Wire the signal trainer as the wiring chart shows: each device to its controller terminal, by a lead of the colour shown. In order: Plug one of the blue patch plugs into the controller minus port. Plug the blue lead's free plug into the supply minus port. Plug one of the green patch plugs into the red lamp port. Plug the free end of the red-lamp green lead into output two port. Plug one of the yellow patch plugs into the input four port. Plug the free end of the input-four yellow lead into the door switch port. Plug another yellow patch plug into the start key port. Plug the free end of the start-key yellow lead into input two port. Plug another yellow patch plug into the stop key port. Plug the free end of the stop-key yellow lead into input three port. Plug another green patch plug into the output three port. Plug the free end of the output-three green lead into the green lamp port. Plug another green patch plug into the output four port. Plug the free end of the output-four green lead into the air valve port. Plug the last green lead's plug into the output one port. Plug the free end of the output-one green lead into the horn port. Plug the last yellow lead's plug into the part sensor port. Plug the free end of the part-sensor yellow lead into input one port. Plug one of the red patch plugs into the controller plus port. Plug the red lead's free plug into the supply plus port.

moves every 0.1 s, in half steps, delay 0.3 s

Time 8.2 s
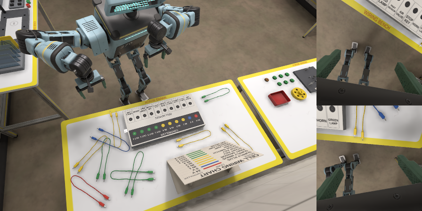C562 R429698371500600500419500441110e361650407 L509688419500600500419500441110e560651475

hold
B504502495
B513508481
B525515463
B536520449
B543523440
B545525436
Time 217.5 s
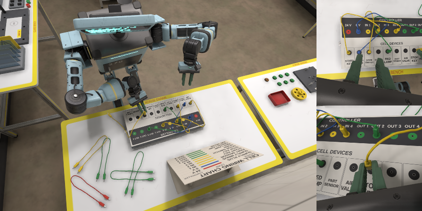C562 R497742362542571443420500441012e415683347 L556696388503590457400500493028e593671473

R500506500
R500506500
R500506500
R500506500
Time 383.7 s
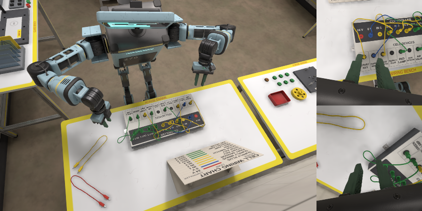C562 R448716332513598484528512595028e373670377 L574696388499590457400500503028e620671469

R498502499501502498500
R492502493499512496500
R484504484498524493500
R481504481497528491500
R481504481497530489500
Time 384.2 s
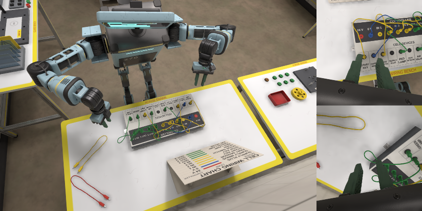C562 R448716332513598483530512595028e373670377 L574696388499590457400500503028e620671469

R481502481497530491500
R481502481497530491500
R481504481495530490500
R481506481495528490500e483502513
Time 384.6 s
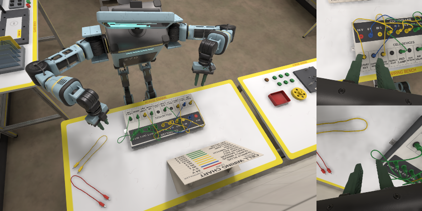C562 R444717328516596478551511585028e369673380 L574696388499590457400500503028e620671469

R479506481495528490500
R477506480495530490500
R478510478494530492500
R480510479494530492500
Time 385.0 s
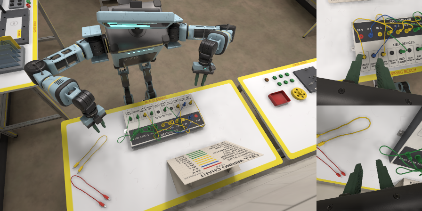C562 R440717324518594472567509573028e366673382 L574696388499590457400500503028e620671469

R480510479494530494500
R478510478494530494500
R476512476492530493500
R476514476491528495500
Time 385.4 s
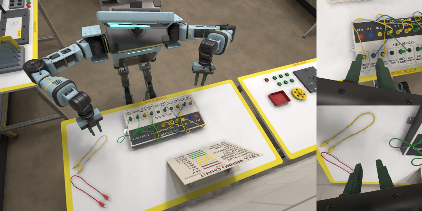C562 R435719320517592464583507556028e363675384 L574696388499590457400500503028e620671469

R476514478491528495500
R474516475489530494500
R474518475489530496500
R473518474488530498500
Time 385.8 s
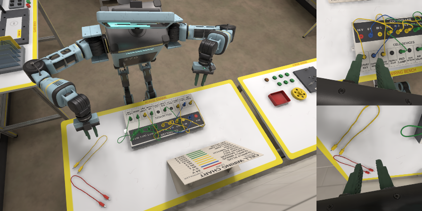C562 R430722315512589456593505536028e362677385 L574696388499590457400500503028e620671469

R473520474487528500500e503502497
R473522472487528502500 Le501506498
R473524472485528501500e509506492
R473526472487528502500 Le501504498
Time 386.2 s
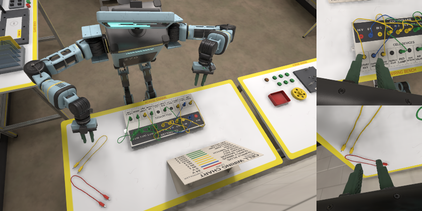C562 R424726309503585447599504513028e361679385 L574696388499590457400500503028e620671469

R473520472485528501500
R472528476487528502500
R473520474485528501500
R474524477487528502500e518506485
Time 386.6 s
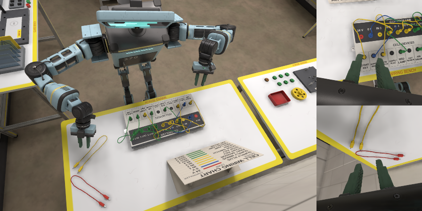C562 R418730303490578439599506491028e363680384 L574696388499590457400500503028e620671469

R473524474487528502500
R473526474485528501500
R472530476485528501500
R474532477487528500500
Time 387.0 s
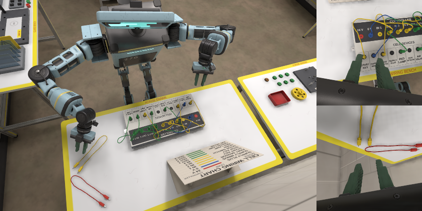C562 R411737297474571435594505467028e367683380 L574696388499590457400500503028e620672469

R477538480489524501500
R483544486491518501500
R490544493e516514488
R497540497
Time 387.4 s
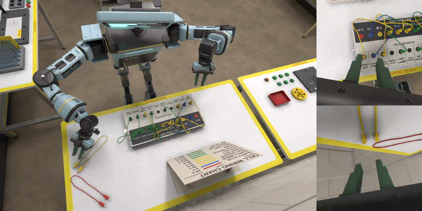C562 R406742293461565435587501450028e371687377 L574696388499590457400500503028e620672469

R500530500
R502520501
R502512501500500500500
hold
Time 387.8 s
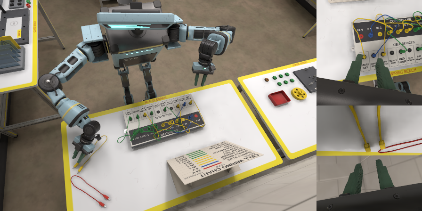C562 R404752290455562435582500443028e374690374 L574697388499590457400500503028e620672468

hold
hold
R497506497500502500500
R492514491500506500500
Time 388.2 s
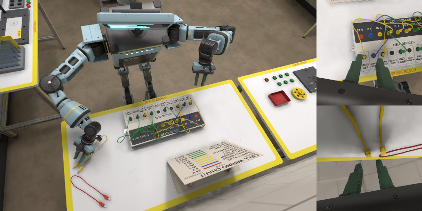C562 R404755290455562435582500443028e375692374 L574696388499590457400500503028e620672468

R492520487500506500500
R492522485500506500500
R490520484
R490516486
R491514489
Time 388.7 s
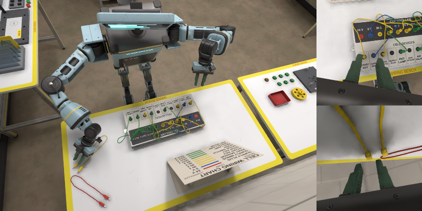C562 R402758288453562437580500440028e378694372 L574696388499590457400500503028e620672468

R494512492
R496508492
R497504495
hold
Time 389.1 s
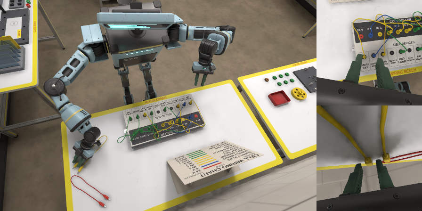C562 R401761286452562438579500439028e379695372 L574696388499590457400500503028e620672468

hold
R500500500500500500472
hold
hold
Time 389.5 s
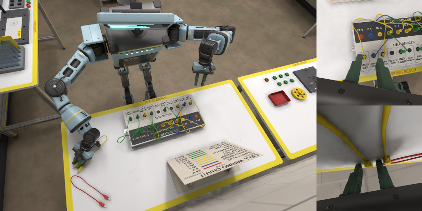C562 R400762285452562437579500439028e380696372 L574696388499590457400500503028e620672468

hold
hold
hold
R500490500
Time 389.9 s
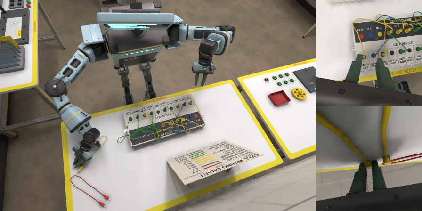C562 R400762285452562437579500439012e380696372 L574696388499590457400500503028e620672468

R499480502
R499470502
R503464503500498500500
R510456509502494501500e486474506
R513452519504490501500
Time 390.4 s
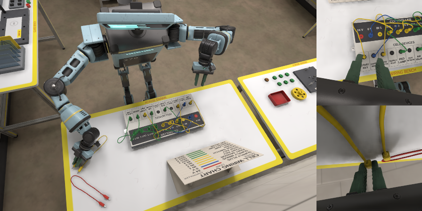C562 R400758285452562437579500439012e378694372 L574696388499590457400500503028e620672468

R519446527506488500500
R524442531509484499500
R531438535509480499500
R536438539511478499500
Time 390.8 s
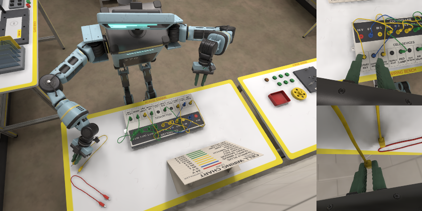C562 R402750288456563436583501444012e375690374 L574696388499590457400500503028e620672468

R536444539513474500500
R535454536515470500500e476474522
R534466532515468499500 Le499494504
R533476529513468498500e480484517
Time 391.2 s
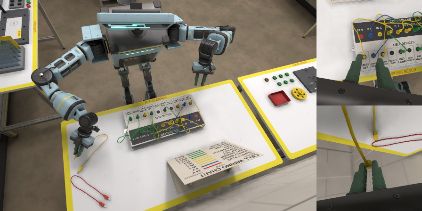C562 R409736296467568435591504458012e369685378 L574696388499590457400500503028e620672468

R530486531515468499500
R531472527513468498500
R529486528515468499500
R529484526515468499500
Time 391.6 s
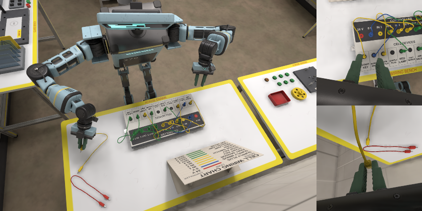C562 R416729303482575436598507481012e364681382 L574697388499590457400500503028e620672469

R529484528515468499500
R529484528515468500500
R529486528515468500500
R529486528513468500500
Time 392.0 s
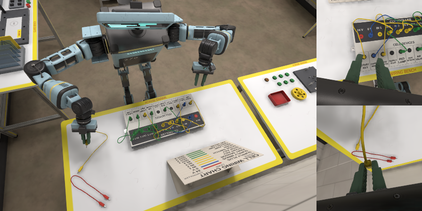C562 R424724310500582443599506509012e361678386 L574696388499590457400500503028e620671469

R525488527512468502500
R525488527511466504500
R526490525511466506500e506486496
R524492524508468507500 Le501502498
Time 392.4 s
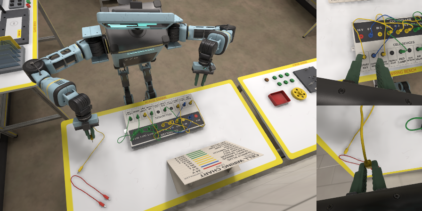C562 R429722315511587452595505531012e360678386 L574696388499590457400500503028e620671469

R524494524508468507500
R522498524508466509500
R522490522505466510500
R522496522507468511500e516486490
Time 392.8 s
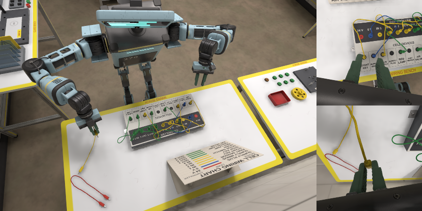C562 R435720321518591462584506554012e361676385 L574697388499590457400500503028e620671469

R520496521507468511500 Le500500500
R520494521505468510500e514492490
R521494519503468509500 Le499492504
R518506523505468512500
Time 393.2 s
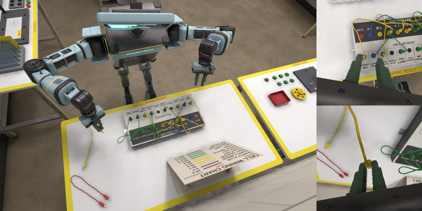C562 R440720326519594472567508574012e364674383 L574697388499591458400500503028e620673468

R519494519503466511500
R519498519503466511500
R521500519503468511500
R519500519505468512500
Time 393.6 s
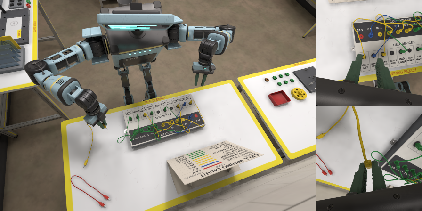C562 R444718330518596479546511588012e367673381 L574696388499590457400500503028e620672469

R519500519505468512500
R517500518503470511500e521486488
R511500512502482507500 Le500500500
R503500503499494502500e504494499
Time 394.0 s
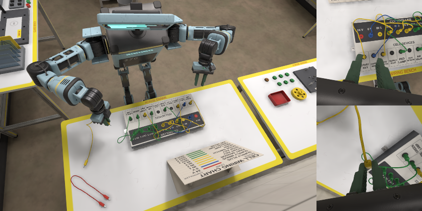C562 R448718334513598486521511597012e372671378 L574696388499590457400500503028e620672469

hold
hold
hold
hold
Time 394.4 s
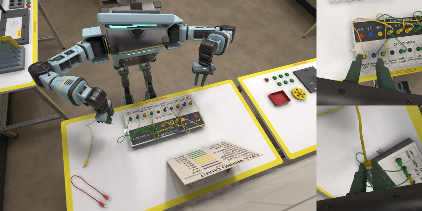C562 R450718336511599487510512599012e375670376 L574697388499590457400500503028e620672469

hold
R508500509503486505500
R516498516503472509500
R521498519503466511500
R521498519502466513500
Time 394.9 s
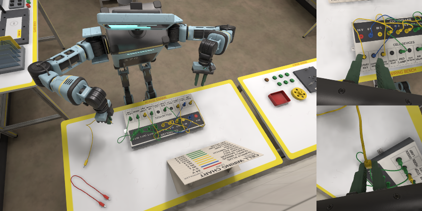C562 R450718336511599488509511599012e375669376 L574696388499590457400500503028e620672469

R519500519500468513500
R519500519501468511500
R521500519501466511500
R522500517499466510500
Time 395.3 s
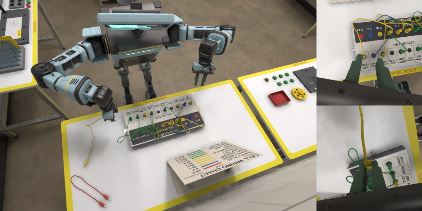C562 R455717340504600491483509598012e380668373 L574696388499590457400500503028e620672469

R524500516497468510500
R526500517496468511500e530486491
R527502519496466511500
R527502519495466509500
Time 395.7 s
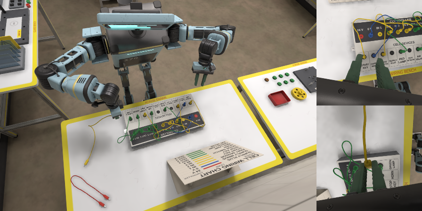C562 R459717344498600491458507591012e385667371 L574696388499590457400500503028e620672469

R530502518493468508500
R532502517491468508500
R535502515490468505500
R537504516488468505500
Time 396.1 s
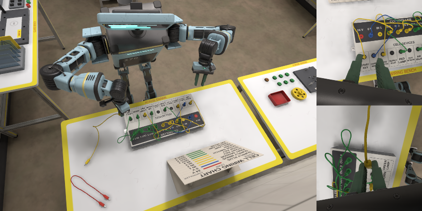C562 R465718348493599487436506577012e392665369 L574696388499590457400500503028e620672469

R539504517486468504500
R539504517486468504500e530488497
R538504519486468504500
R538504519487468502500
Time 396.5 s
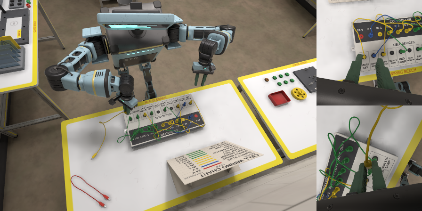C562 R473719352493597477419508558012e399663367 L574696388499590457400500503028e620672469

R539504517487468502500
R539506517486468504500
R541506517486468504500
R543506518486468504500
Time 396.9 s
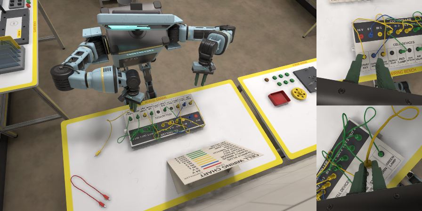C562 R482719356498594465407511536012e406661366 L574696388499590457400500503028e620672469

R543506518486468504500
R544508518486468504500e538492500
R546508519487468502500
R550508520487468502500
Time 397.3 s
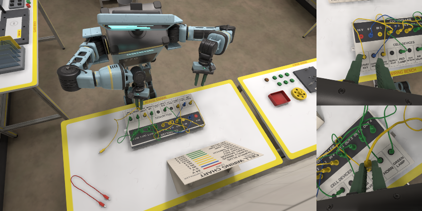C562 R492721360505589455401510508012e415661365 L574696388499590457400500503028e620672469

R552512521486468504500
R553510519486470504500
R551512518489472503500
R547514517489474501500
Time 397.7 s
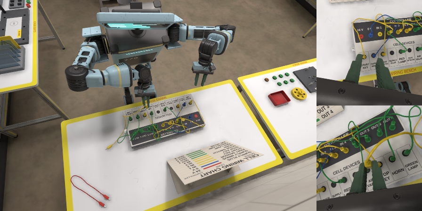C562 R501723364514585449401508486012e422660365 L574697388499590457400500503028e620671469

R541520515491478501500
R536526514491482501500
R529534509493486502500
R519538506496490501500
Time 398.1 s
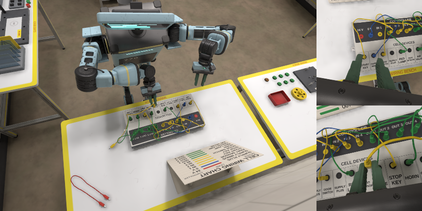C562 R513726368523581446407503464012e433662366 L574696388499590457400500503028e620671469

R513536504e519514500
R510528503500498500500 Le500502500
R506520502500498500500
R503514503
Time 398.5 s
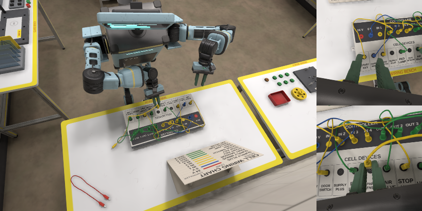C562 R518733369527579444410500457012e438665366 L574696388499590457400500503028e620671469

hold
hold
hold
R500504500499500502500
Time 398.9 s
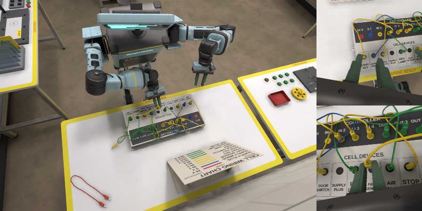C562 R519737370528579445410500456012e440668366 L574696388499590457400500503028e620672469

R497508501
R499514502
R500520500
R500524500
R500522500
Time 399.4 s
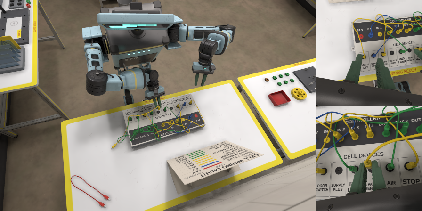C562 R519738370527579444410500456012e440668366 L574696388499590457400500503028e620672469

R500518500
R500514500
R500512500
R500510500
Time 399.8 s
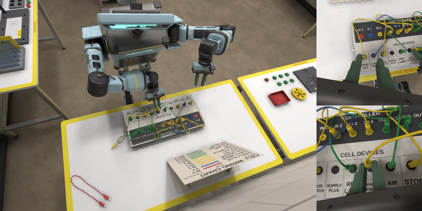C562 R519742370527579444410500456012e441671365 L574696388499590457400500503028e620672469

R500506500e502498501
R500504500
R500504500
R500508500
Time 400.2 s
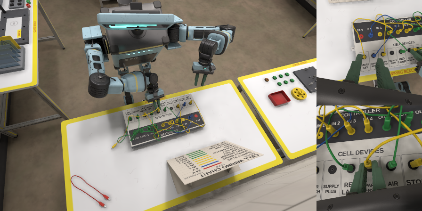C562 R519745370527579444410500456012e442673365 L574696388499590457400500503028e620672469

R500508500
R501508498500500500500
hold
hold
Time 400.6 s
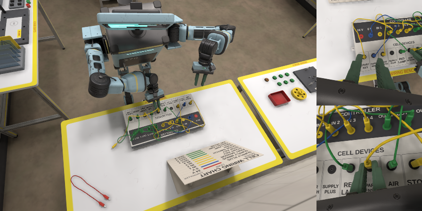C562 R519746370527579445410500456012e442673365 L574696388499590457400500503028e620671469

hold
R499506497
R499510497
R501512498
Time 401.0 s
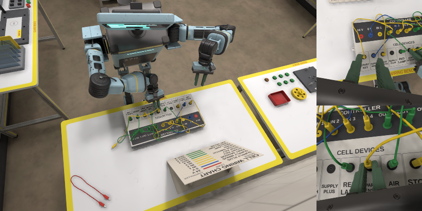C562 R519747370527579445410500456012e442673365 L574696388499590457400500503028e620671469

R501516498
R501518498
R501522498
R499520497
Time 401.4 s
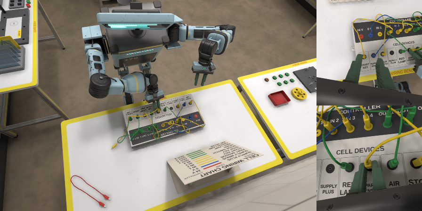C562 R519748370527578444410500456012e442674365 L574696388499590457400500503028e620671469

R499522497
hold
hold
R501514498
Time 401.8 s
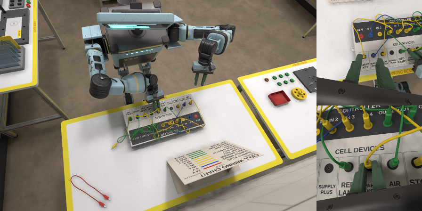C562 R519749370528578443410500456012e443675365 L574696388499590457400500503028e620671469

R501506498503500503516
R501504498
hold
hold
hold
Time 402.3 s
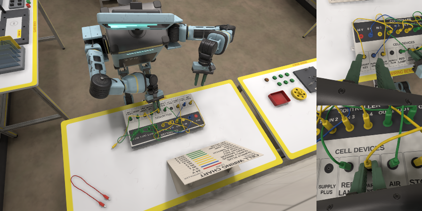C562 R519749370527578444410500456016e443675365 L574697388499590457400500503028e620672469

hold
hold
R496486505
R492472512
